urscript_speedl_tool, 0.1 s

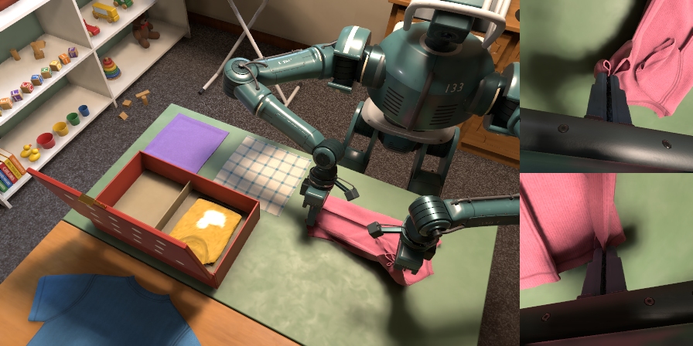R 127 917 546, -14 94 -31, -39 -34 -86, 3. L 308 847 388, 0 100 0, 38 0 92, 3. Base. Camera 946, -1 79 61, 100 1 0

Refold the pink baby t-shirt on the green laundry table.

speedl(in_tool([0.000, 0.000, 0.000, 0.00, 0.00, 0.00]), a=5) # right
rq_move(255) # right
speedl(in_tool([0.003, 0.011, -0.002, 0.04, 0.02, -0.04]), a=5) # left
rq_move(252) # left
set_base([0.000, 0.000, 0.00])
